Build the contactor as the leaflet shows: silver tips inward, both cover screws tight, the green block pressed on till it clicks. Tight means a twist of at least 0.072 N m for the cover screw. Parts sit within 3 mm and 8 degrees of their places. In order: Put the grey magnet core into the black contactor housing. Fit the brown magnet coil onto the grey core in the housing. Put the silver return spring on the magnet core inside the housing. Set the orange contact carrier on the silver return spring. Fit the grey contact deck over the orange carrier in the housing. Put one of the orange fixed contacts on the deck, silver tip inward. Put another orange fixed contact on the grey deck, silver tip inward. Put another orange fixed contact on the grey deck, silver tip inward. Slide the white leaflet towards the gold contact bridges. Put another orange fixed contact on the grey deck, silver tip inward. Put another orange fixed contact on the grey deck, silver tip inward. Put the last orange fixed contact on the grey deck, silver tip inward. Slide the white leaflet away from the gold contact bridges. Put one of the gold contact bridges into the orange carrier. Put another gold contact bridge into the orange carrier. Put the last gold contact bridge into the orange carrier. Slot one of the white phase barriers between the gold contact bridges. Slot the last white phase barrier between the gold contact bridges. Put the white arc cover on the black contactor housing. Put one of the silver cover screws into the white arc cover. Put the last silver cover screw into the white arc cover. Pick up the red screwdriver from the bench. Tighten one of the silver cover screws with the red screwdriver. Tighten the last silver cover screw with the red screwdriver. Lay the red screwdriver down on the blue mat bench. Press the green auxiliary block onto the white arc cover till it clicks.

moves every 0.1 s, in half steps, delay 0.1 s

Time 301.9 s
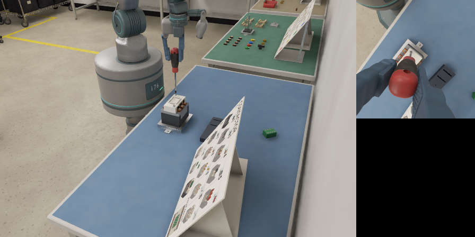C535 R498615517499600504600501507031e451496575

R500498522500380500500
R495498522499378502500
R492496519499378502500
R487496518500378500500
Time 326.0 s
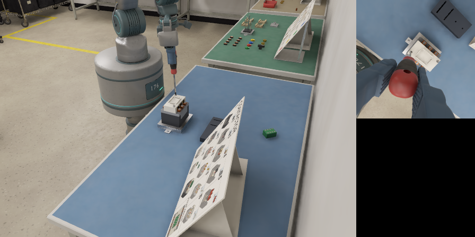C535 R491617515504600500495500400031e447495578

R494500504500530500500
R497500504500520500500
hold
hold
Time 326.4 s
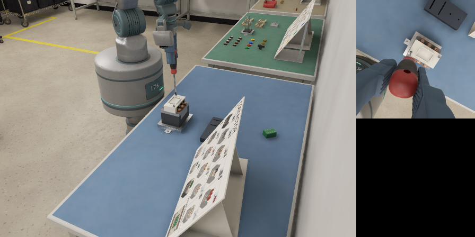C535 R491617515505600499480500402031e447495579

R498500502500494500500
R500500500500486500500
R500500500500488500500
R500500502500494502500
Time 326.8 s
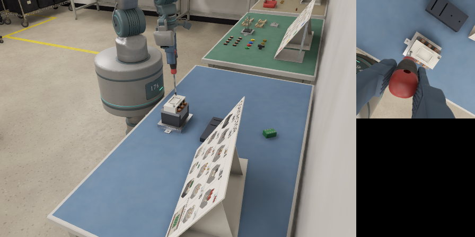C535 R491617515505600499485500401031e447495579

R498496502
R498490502
R498486502
R498484502
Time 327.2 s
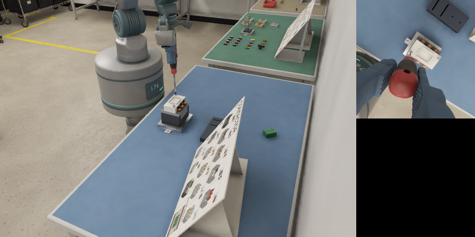C535 R491617515504600499487500401031e447495579

hold
hold
hold
R498490500500476500500
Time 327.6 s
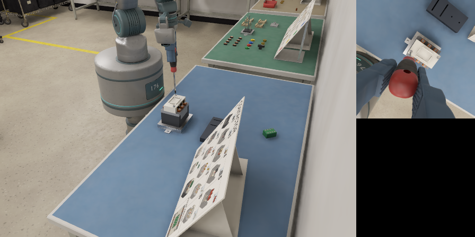C535 R491615515504600499487500401031e446495580

R497482496500448500500
R497484492500420500500
R496492490500404500500
R496496489500396502500
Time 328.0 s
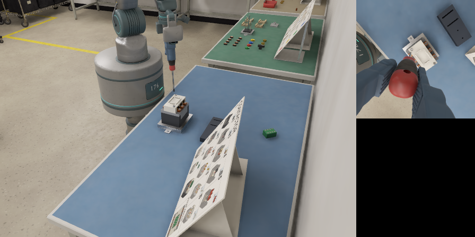C535 R491613514504600501527500404031e446495580

R496496488497394501500
R496496488497394501500
R495498490499394501500
R496498491498392501500
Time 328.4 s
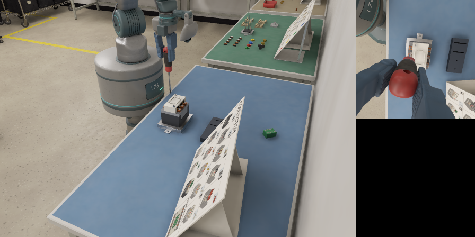C535 R490613511502600503585500448031e448495577

R497498488500392500500
R497496488500394500500
R495496488500394502500
R495496489498392502500
